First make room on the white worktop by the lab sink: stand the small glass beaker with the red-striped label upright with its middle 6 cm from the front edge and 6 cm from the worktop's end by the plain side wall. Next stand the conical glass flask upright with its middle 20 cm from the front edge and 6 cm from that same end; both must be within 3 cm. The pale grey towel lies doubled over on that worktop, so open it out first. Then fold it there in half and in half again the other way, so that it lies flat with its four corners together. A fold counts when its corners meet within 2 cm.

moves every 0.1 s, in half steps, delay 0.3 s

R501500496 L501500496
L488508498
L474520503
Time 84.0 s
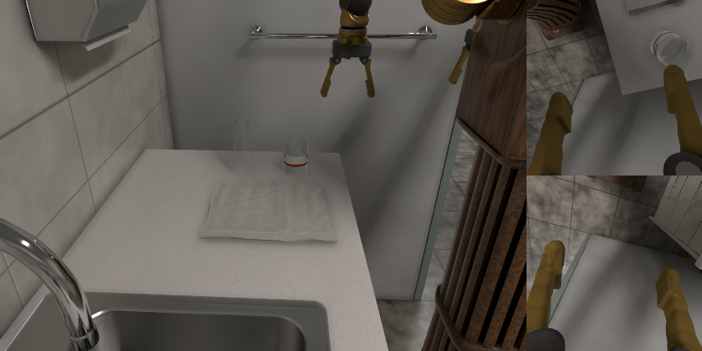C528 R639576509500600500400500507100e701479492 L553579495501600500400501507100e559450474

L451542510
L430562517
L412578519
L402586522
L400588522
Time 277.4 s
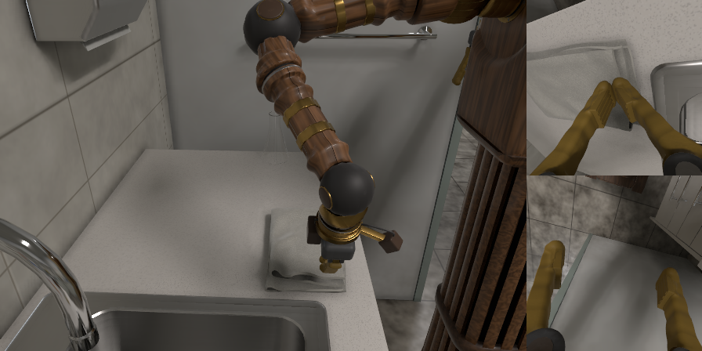C528 R641576509500600500400500507100e702479493 L528623388501594535493535407000e502528418

L508536499
L502530498
L498526496
L498522496
L498516496
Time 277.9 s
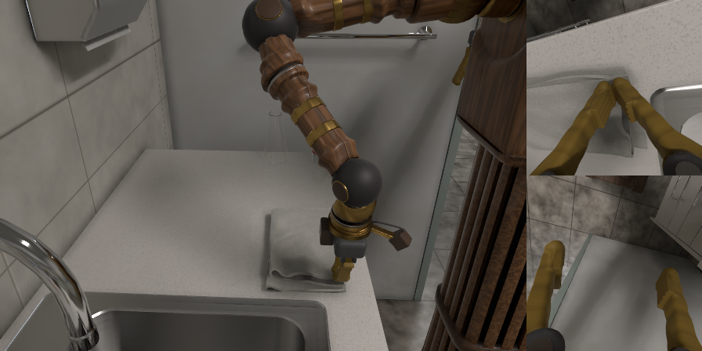C528 R641576509500600500400500507100e702479493 L534630389501598520493520402000e502528421

L498510496
hold
hold
hold
L498506496
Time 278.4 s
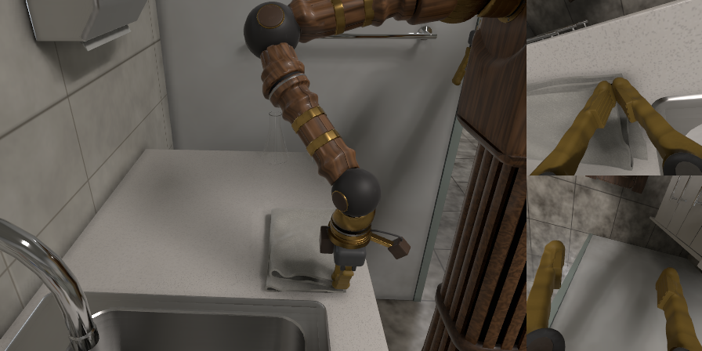C528 R641576509500600499400500507100e702479493 L534634389501598519493519402000e502530420

L498508496
hold
hold
L498490498
L498476498500500500540
L495464505502500500540
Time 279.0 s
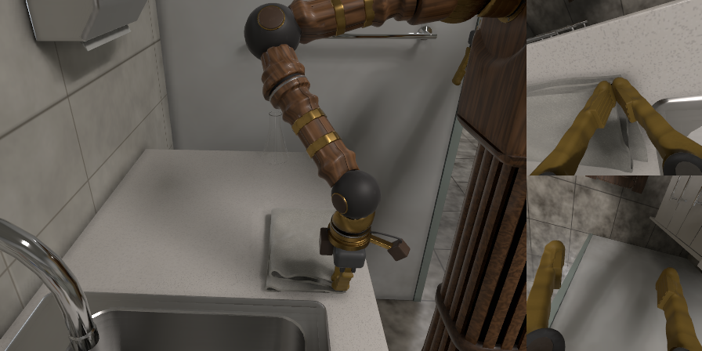C528 R641576509500600499400500507100e702479493 L534635389501598519493519402000e503530419

L492460513502500500540
L485456526506500499540
L479454539508500499522
L477458541508500501500
L480466537508500499500
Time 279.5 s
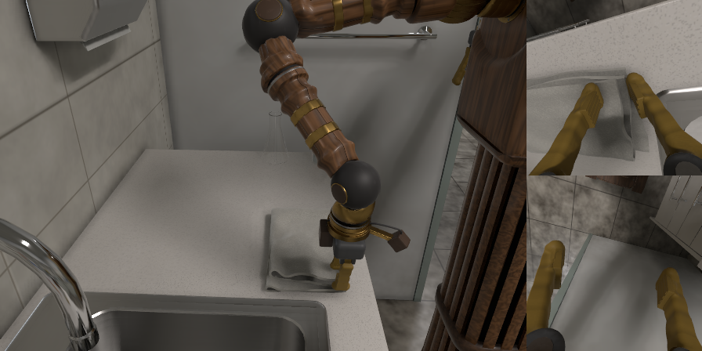C528 R641576509500600499400500507100e702479493 L533630390501598520493520402038e502527421

L487478522
hold
hold
hold
hold
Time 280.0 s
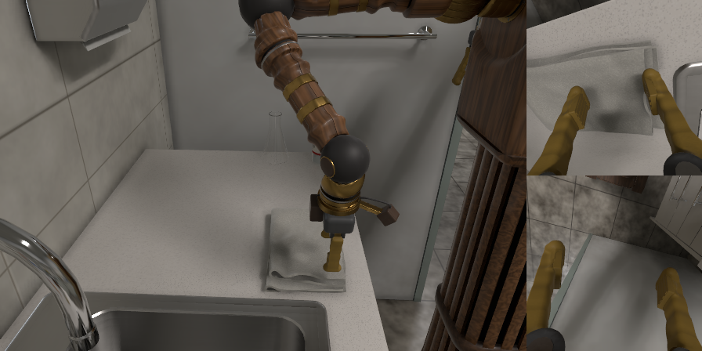C528 R641576509500600499400500507100e702479493 L530622398502597524493524403060e500519427

L500502496498508502474
L499504494499518504500
L499506492497530506500
L499508490497540506500
L499508488495546507500
L497508488495548507500
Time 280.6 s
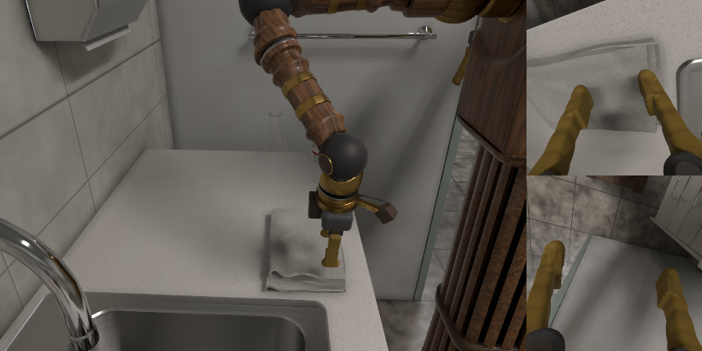C528 R641576509500600499400500507100e702479493 L529622398502597524489524404043e500518428

L497508488495548509500
L497508488495550509500
L499508488495550509500
L499508488495550507500
L499508490495548507500
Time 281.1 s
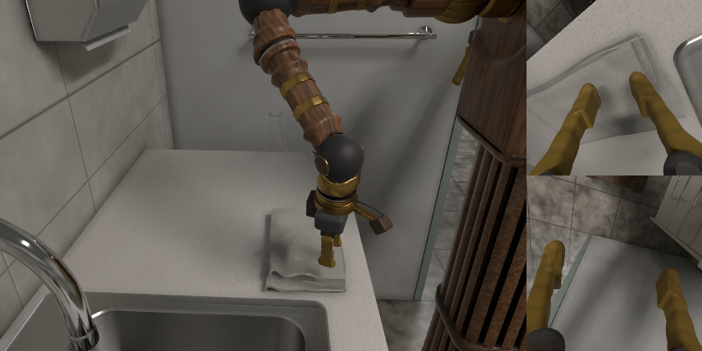C528 R641576509500600499400500507100e702479493 L529623397504598520460520411034e500518428

L497508490495548507500
L497508490495548509500
L497508488495548509500
L497508488495550509500
L499508488495550507500
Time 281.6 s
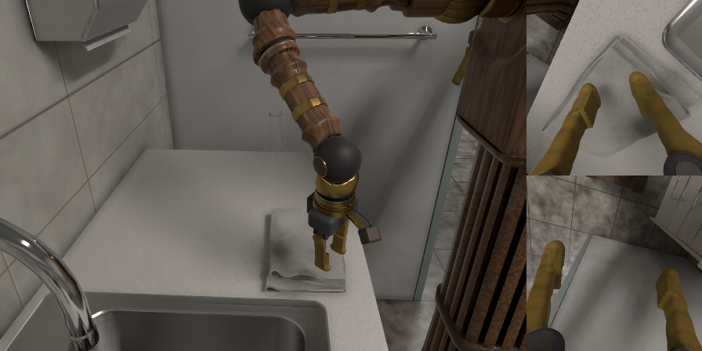C528 R641576509500600499400500507100e702479493 L530625395505599515430514430034e500518428

L497508488495548507500
L497508488495548507500
L497508488495548507500
L497508488495550509500
L499508490495550509500
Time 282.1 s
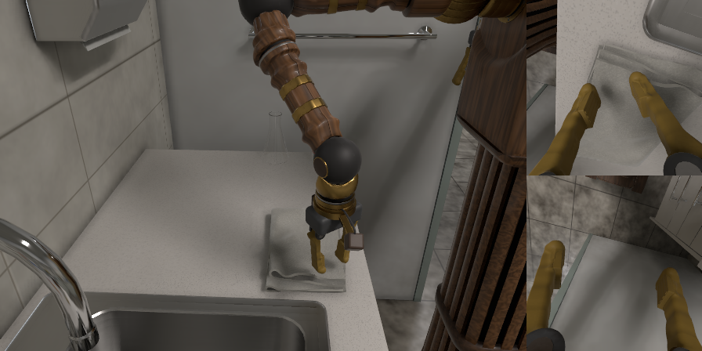C528 R641576509500600499400500507100e702479493 L529626393504599510410508458034e500518428

L499508490495548509500
L497510490497542506500
L497516488497536504500
L497524490499524504500
L497530494
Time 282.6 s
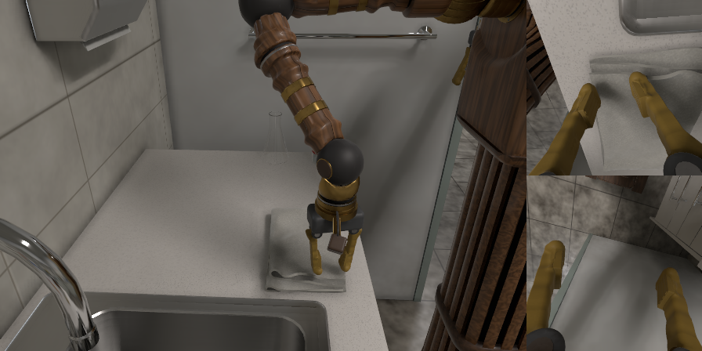C528 R641576509500600499400500507100e702479493 L529628392502600505400502491034e500519428

L496532497
L496530499500500500494
L496520497
L496512497500500500490
hold
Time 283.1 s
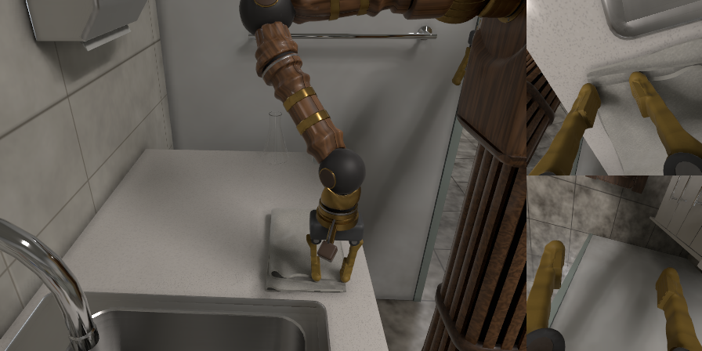C528 R641576509500600499400500507100e702479493 L529632391500600504400500507034e501522425

L494506497
hold
hold
L496504497500500500507
L498500496500500500510
L500496496
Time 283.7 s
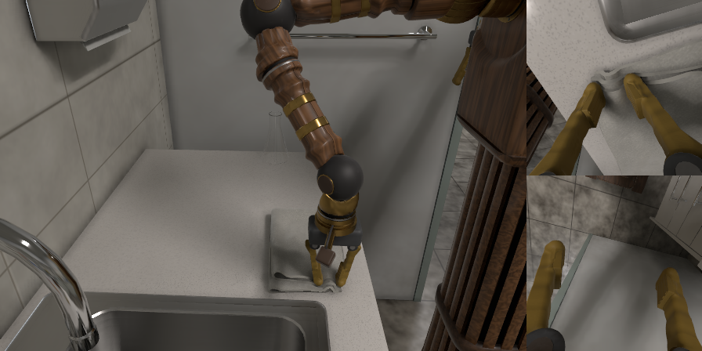C528 R641576509500600499400500507100e702479493 L529634391500600504400500508023e501523425

L500490498500500502504
L500478498
L500466498500500500524
L503456506
L506452513
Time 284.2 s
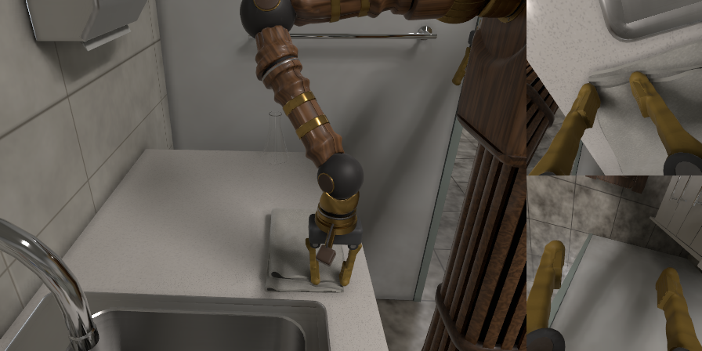C528 R641576509500600499400500507100e702479493 L529634391500600504400500508035e501523425

L509454521
L509462521
L506474513
L501488506
hold
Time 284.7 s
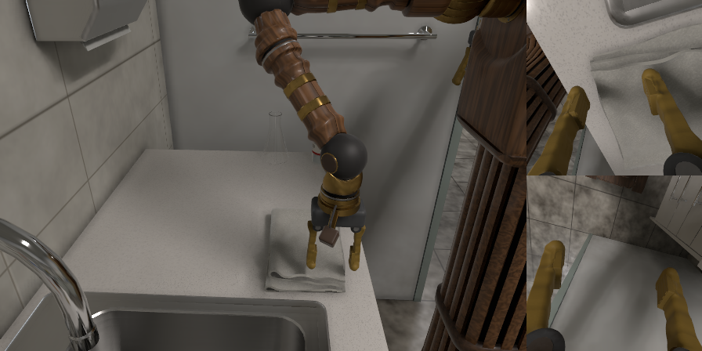C528 R641576509500600500400500507100e702479493 L530625393500600504400500508060e500517429

hold
L491486491500500502540
Re503526510 L484470484e501460524
L476446473
L470432465
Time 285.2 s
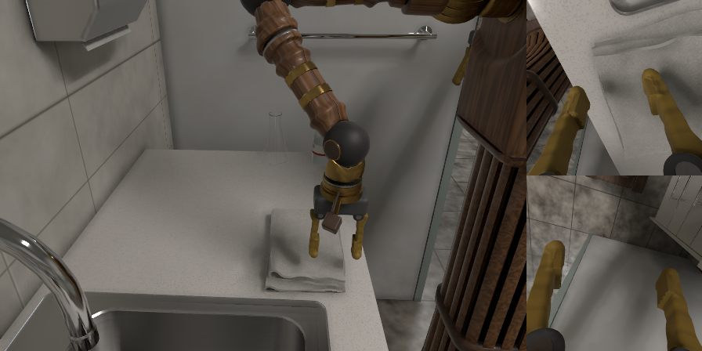C528 R641576509500600500400500507100e702479493 L531622395500600504400500508060e500514432

L465418458
L462412454
L460414457
L465420460
L472436467
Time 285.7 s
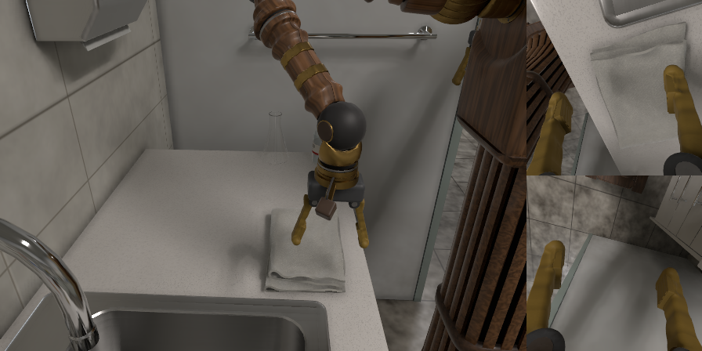C528 R641576509500600499400500507100e702479493 L527611391500600503400499508100e500508435

L479452474
L486472484
hold
hold
hold
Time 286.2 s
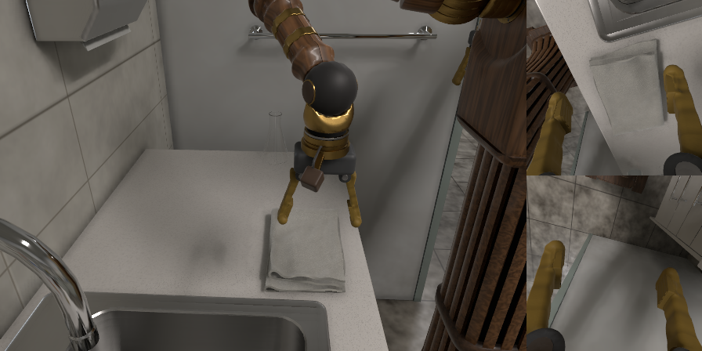C528 R641576509500600499400500507100e702479493 L521596384500600503400499508100e501504438

hold
hold
hold
hold
hold
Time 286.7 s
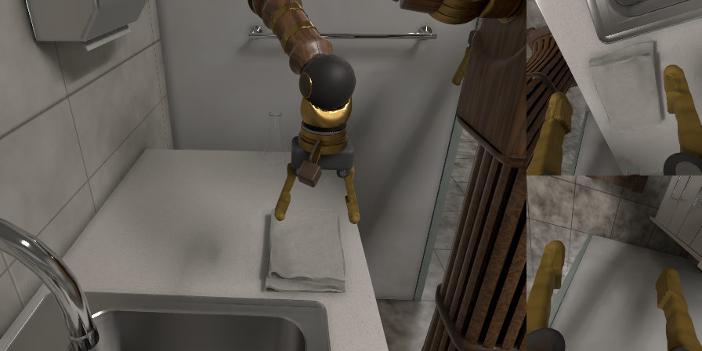C528 R641576509500600499400500507100e702479493 L520594383500600504400499508100e501503439

hold
hold
hold
hold
hold
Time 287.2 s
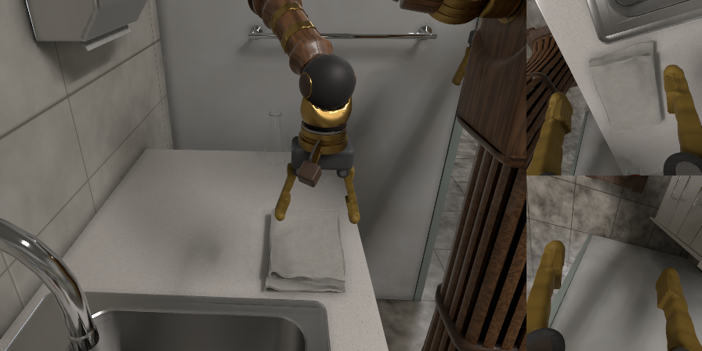C528 R641576509500600499400500507100e702479493 L520594383500600504400499508100e501503439

done
